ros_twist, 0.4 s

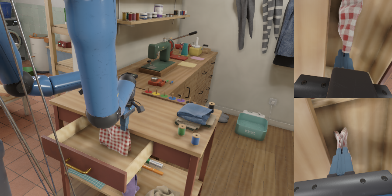R 457 -73 853, 0 3 -100, -100 0 0, 2. L 458 72 852, 0 -4 -100, -100 1 0, 2. Base. Camera -302 -546 1419, 82 40 -42, 46 -88 7

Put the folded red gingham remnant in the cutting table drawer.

right_twist: {linear: {x: -0.066, y: -0.001, z: -0.027}, angular: {x: 0.00, y: 0.00, z: 0.00}}
right_gripper: {position: 0.000}
left_twist: {linear: {x: -0.065, y: 0.000, z: -0.028}, angular: {x: 0.00, y: 0.00, z: 0.00}}
left_gripper: {position: 0.000}
cmd_vel: {linear: {x: 0.000, y: 0.000}, angular: {z: 0.000}}
